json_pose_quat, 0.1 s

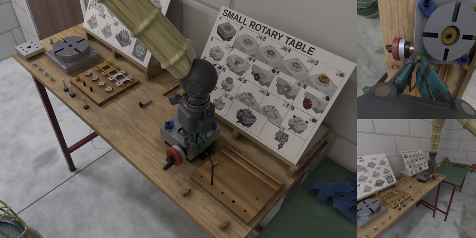R 650 -602 960, 0 0 -100, 95 -31 -1, 11. Base. Camera 181 -946 1650, 53 45 -71, 65 -76 0
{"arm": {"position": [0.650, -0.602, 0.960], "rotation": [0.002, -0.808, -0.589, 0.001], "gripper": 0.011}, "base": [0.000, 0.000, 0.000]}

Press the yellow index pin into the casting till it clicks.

{"arm": {"position": [0.650, -0.602, 0.959], "gripper": 0.000}}
